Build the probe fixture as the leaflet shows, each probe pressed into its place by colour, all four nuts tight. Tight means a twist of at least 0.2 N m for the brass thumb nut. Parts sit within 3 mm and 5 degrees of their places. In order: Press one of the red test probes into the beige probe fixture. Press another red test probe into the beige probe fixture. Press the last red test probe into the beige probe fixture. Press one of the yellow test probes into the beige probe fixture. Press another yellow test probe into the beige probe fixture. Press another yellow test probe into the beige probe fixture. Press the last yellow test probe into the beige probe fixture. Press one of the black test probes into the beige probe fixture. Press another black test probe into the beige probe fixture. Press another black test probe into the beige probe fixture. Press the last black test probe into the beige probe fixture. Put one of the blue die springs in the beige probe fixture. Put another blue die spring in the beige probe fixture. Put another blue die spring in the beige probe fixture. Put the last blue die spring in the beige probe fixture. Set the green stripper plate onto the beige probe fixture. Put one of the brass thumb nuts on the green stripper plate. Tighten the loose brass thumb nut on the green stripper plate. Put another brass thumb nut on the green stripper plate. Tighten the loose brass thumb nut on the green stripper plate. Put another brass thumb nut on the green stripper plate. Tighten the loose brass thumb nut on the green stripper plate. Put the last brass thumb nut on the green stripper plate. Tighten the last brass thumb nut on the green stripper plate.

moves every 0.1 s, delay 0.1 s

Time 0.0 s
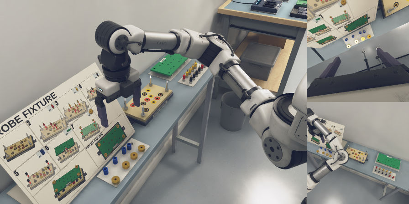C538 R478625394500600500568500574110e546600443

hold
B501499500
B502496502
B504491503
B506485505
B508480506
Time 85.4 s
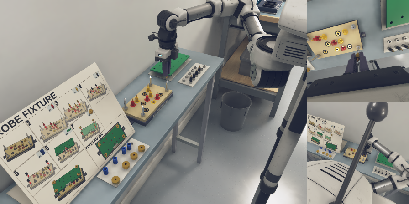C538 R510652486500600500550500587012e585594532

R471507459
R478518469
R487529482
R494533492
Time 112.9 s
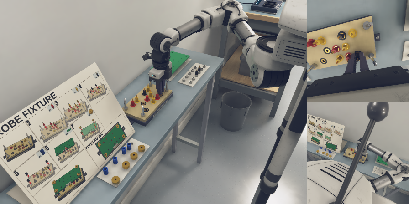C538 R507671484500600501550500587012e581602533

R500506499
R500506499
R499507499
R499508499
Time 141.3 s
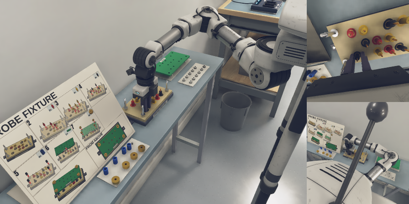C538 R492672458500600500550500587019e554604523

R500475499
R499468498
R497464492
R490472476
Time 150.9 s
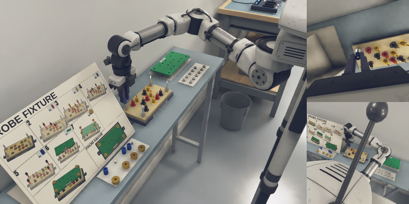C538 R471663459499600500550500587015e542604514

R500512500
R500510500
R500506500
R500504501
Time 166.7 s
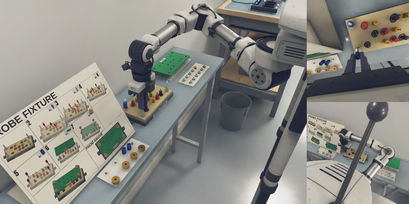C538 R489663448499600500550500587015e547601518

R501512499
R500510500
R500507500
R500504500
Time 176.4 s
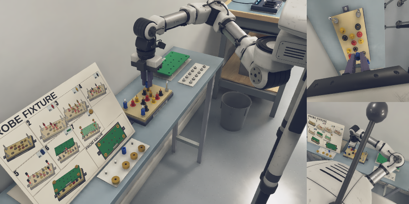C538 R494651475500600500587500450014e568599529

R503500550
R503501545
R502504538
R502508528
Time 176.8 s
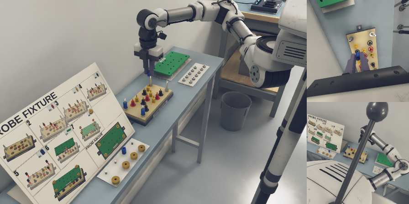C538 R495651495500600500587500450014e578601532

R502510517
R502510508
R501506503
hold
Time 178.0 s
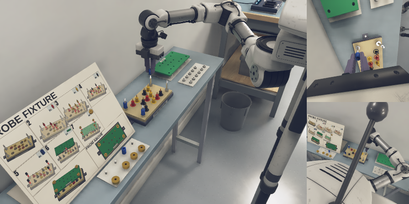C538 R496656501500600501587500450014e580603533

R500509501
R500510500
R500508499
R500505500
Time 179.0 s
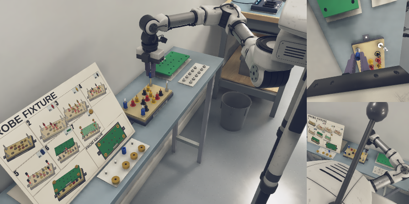C538 R496660501500600501587500450014e580605534

R499502500
R500502500
hold
R500501500
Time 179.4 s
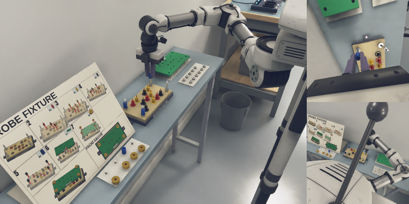C538 R496661501500600501587500450014e580606534

R500501500
hold
hold
hold
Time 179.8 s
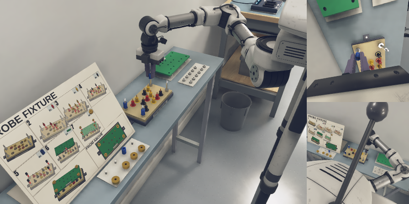C538 R496661501500600501587500450014e580606534

hold
R500501500
R501503501
R500506501
R499508500
R499510500
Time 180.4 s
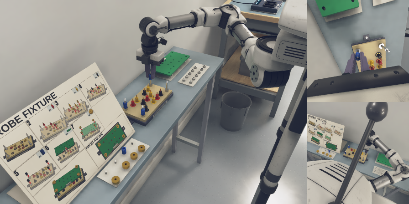C538 R496663501500600500587500450014e580607534

R499512499
R499512499
R499510500
R499507500
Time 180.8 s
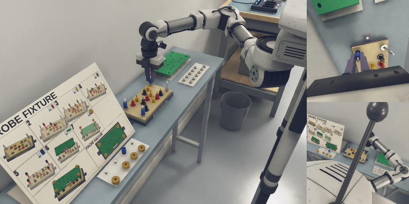C538 R496668501501600501587500450014e579609534

R500504500
R500502500
R500501500
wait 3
R500501500500500500514
R500501500500500500511
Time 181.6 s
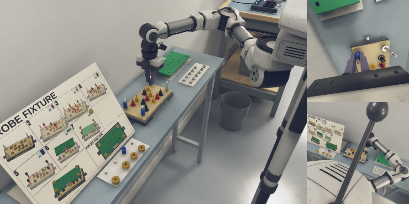C538 R496669501500600501587500450014e579609534

hold
hold
hold
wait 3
R500496500
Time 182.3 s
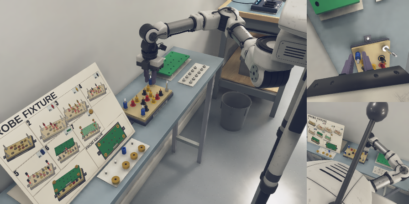C538 R496669501500600501587500450025e579609534

R500492500
R500484500
R500477498
R499472492
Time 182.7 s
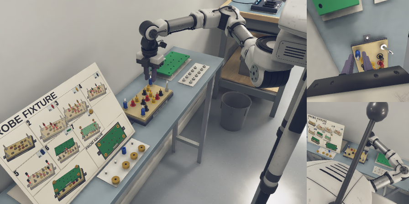C538 R496663501500600501587500450025e580606534

R499473482
R498482467
R497492455
R496499449
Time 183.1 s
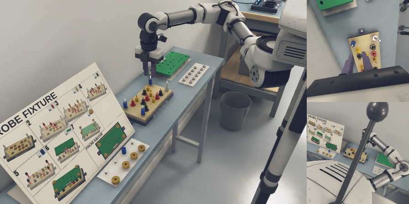C538 R495656489500600501587500450025e574601531

R496500449
R496499449
R495499448
R493498449
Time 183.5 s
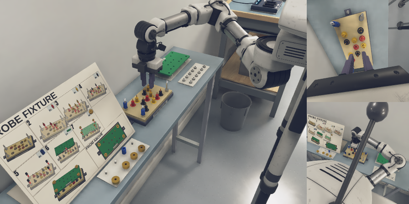C538 R493655468500600501587500450025e562599526

R492498451
R491499452
R491501452
R489503452
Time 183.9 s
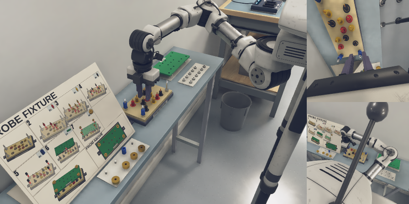C538 R490655448500600501587500450025e548596516

R486503452
R483503453
R481502454
R481502455
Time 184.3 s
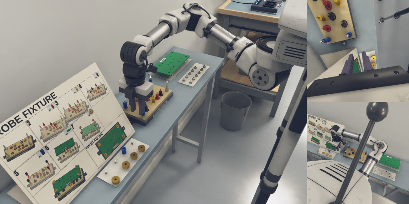C538 R483656429501600501587500450025e534596503

R482504454
R482510454
R483519458
R488528471
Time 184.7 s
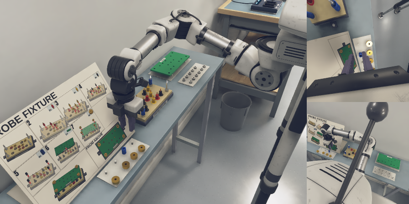C538 R476660410501600501587500450025e523598487

R494534485
R498534495
R498529497
R498520498
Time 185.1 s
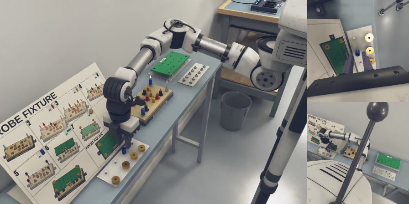C538 R474673406500600501587500450025e519605484

R499513500
hold
hold
R500500500
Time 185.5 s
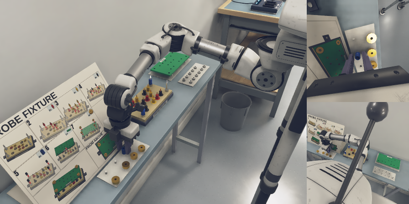C538 R474677406500600501587500450025e519607484

hold
hold
R500500500500500500475
hold
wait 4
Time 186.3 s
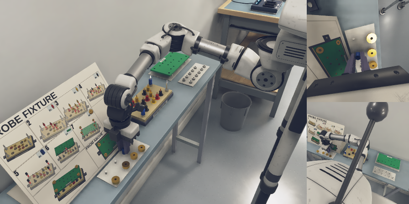C538 R474677406500600501587500450015e519607484

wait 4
R500496500
R499490500
R499482500
R500476501
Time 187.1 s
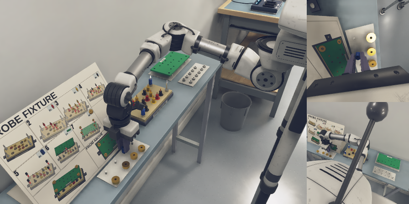C538 R474673406500600501587500450015e519605484

R501469504
R504465510
R511467523
R518473536
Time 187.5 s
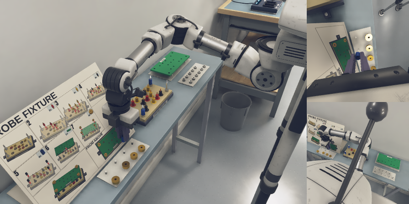C538 R476660410500600501587500450015e523598488

R522480544
R522484546
R523489549e534497541
R524491551
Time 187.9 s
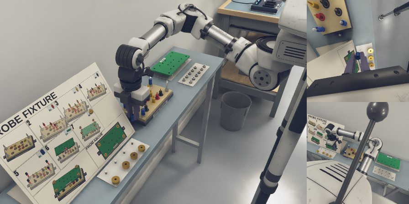C538 R485653429500600500587501450015e535594504

R525495551
R524497549
R523500548
R522501549
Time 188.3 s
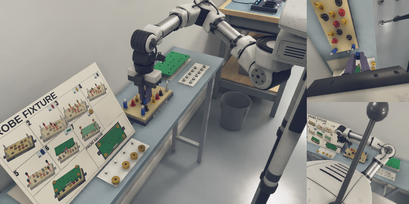C538 R494651449500600500587500450015e552595519

R524501550
R526500550
R525500549
R523500548
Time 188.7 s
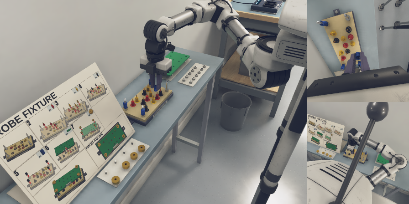C538 R504651470500600500587500450015e572598530

R521500545
R520500541
R515504532
R510507524
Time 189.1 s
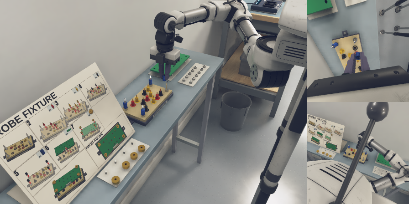C538 R512652486500600500587500450015e588601534

R506510514
R503510507
hold
R500502500
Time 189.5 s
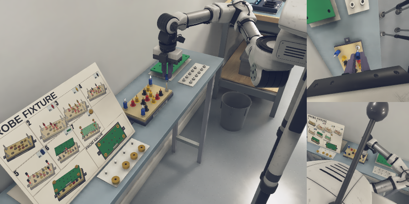C538 R514655490500600501587500450015e592603535

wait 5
R500501501
R500502502
R500504502
R500505501
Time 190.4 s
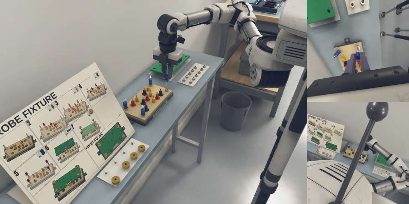C538 R514656491500600501587500450015e592603535

R501506500
R501506500
hold
R500502501
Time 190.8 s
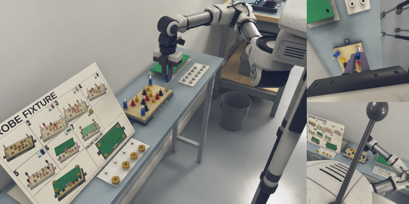C538 R514658491500600501587500450015e592604536

hold
R500500500
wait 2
R500501500
hold
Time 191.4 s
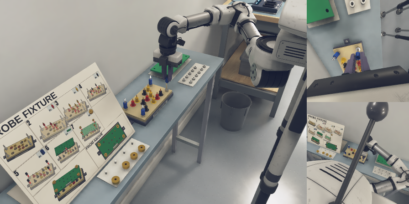C538 R514659491500600501587500450015e592605536

R501502500
R501502500
R500502500
R500502500
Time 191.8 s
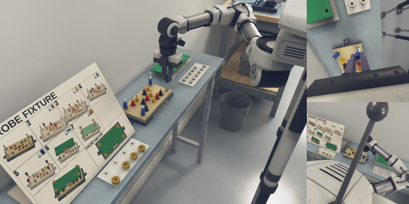C538 R514659491500600501587500450015e592605536

hold
R500501500
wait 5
R499502500
R499502499
hold
hold
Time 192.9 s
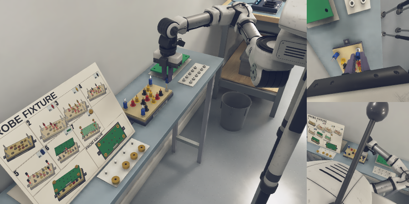C538 R514660491500600501587500450015e592605536

R499501500
hold
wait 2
R500501500
R500503500
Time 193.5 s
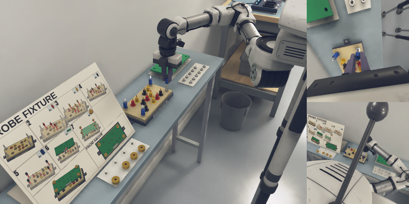C538 R514660491500600501587500450015e592605536

R500506500
R500508501
R500510500
R500512499
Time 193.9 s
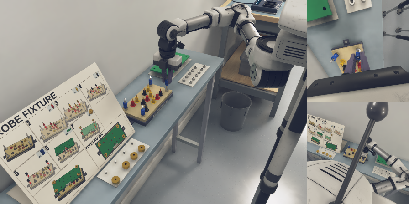C538 R514663491500600501587500450015e592607536

R500512499
R500510500
R500507500
R500505500
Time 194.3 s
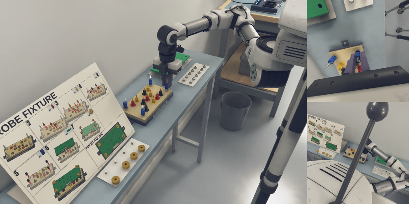C538 R514667491500600501587500450015e592609536

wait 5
R500500500500500500540
R500500500500500500540
R500500500500500500540
R500500500500500500540
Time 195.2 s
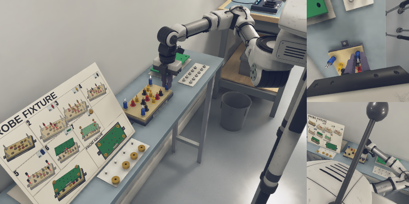C538 R514668491500600501587500450016e592609536

R500500500500500500540
R500500500500500500540
R500500500500500500527
hold
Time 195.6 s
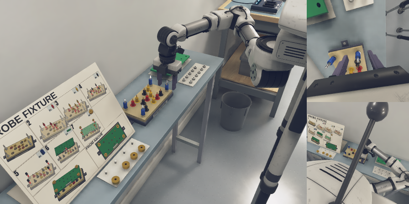C538 R514668491500600501587500450072e592609536

hold
hold
R499498500
R499495500
R499488500e500498500
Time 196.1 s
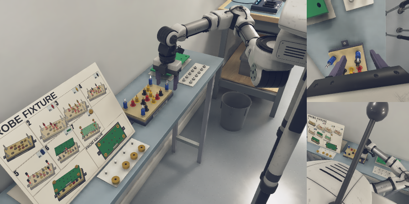C538 R514667491500600501587500450072e591608536

R500481500
R501476500
R501474500
R501477500
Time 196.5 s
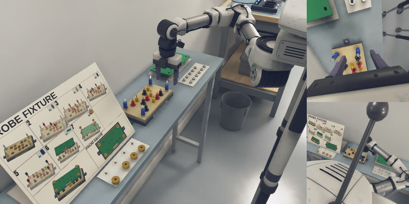C538 R514658491500600501587500450072e592605536

R500483500
R500490500
hold
hold
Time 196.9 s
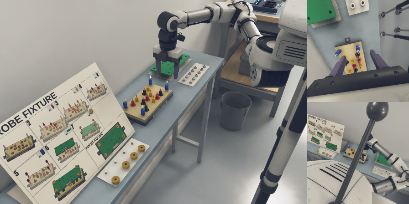C538 R514653491500600501587500450072e592603535

hold
R500500501
B500501500
R500500502 B499502500
R500500503 B498503500
R500500504 B498503500
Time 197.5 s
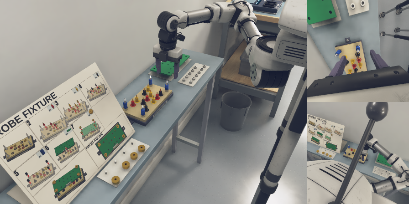C538 R514653491500600501587500450072e592603534

R501500505 B498504500
R501500506 B498505500
R500500507 B497506500
R500500507 B497507500
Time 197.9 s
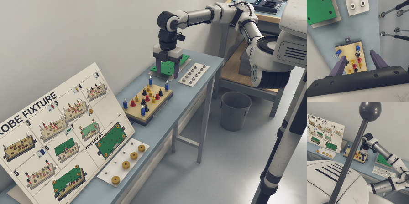C538 R514653491500600501587500450072e593603532

R501500508 B496508500
R501500509 B496509500
R501500510 B495509500
R501500511 B495510500
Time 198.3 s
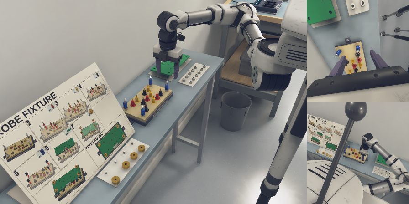C538 R514653491500600501587500450072e595604529

R501500512 B495510500
R501500513 B495511500
R501500513 B494512501
R501500514 B494513501
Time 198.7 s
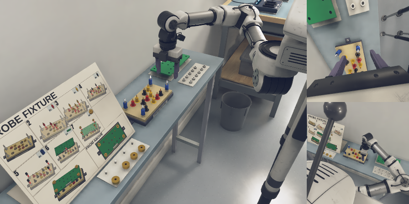C538 R514653491500600500587500450072e597604524

R501500515 B494513500
R501500516 B493514500
R502500516 B493514500
R502500515 B493514500
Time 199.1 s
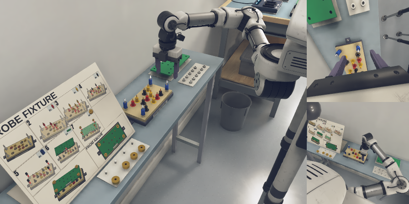C538 R514653491500600500587500450072e599605518

R501500516 B493515500
R501501518 B492516500
R501500518 B492516500
R501499517 B492516500
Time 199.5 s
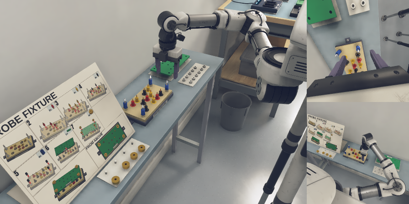C538 R514653491500600500587500450072e601606511

R501500518 B492516501
R502500519 B492516501
R502500519 B492516500
R502500519 B492517500
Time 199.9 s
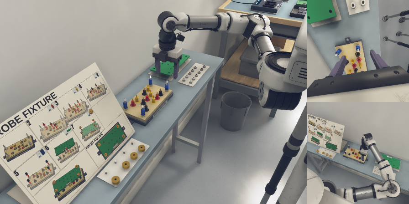C538 R514653491500600500587500451072e602607504

R501500518 B492517500
R501500518 B492517500
R501500518 B492516500
R502500519 B492516500
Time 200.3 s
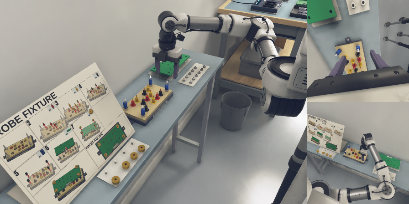C538 R513653491500600500587500450072e603607496

R502500518 B492516500
R502500518 B492516500
R501500518 B492516501
R501500517 B492516501
